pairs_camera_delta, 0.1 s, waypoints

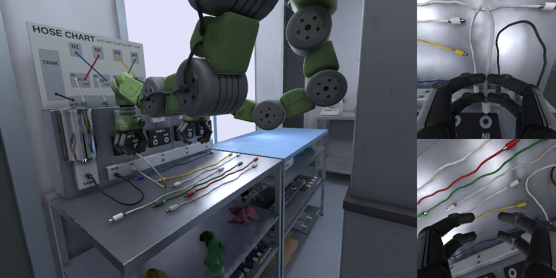R -57 18 849, -3 97 24, -93 7 -37, 36, tips 19 -26 130, 18 26 131, -18 26 131, -18 -26 131. L -283 59 785, 5 98 18, -65 17 -74, 1, tips 18 8 131, 18 -9 131, -18 -11 131, -18 9 131. Base. Camera 1163, -5 -98 -18

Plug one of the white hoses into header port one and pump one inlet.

R: position x=+1 y=-1 z=-1 rotation rx=+0.0 ry=+0.0 rz=+0.1 grip=-1 index index_x=+0 index_y=+0 index_z=+0 middle middle_x=+0 middle_y=+0 middle_z=+0 ring ring_x=+0 ring_y=+0 ring_z=+0 | L: position x=-9 y=-3 z=+8 rotation rx=-0.2 ry=+0.0 rz=-0.3 grip=-1 thumb thumb_x=+0 thumb_y=-4 thumb_z=-3 index index_x=+0 index_y=+5 index_z=-3 middle middle_x=+0 middle_y=+4 middle_z=-2 ring ring_x=+0 ring_y=-4 ring_z=-2 | base forward=+0 left=+0 turn_left=+0.0
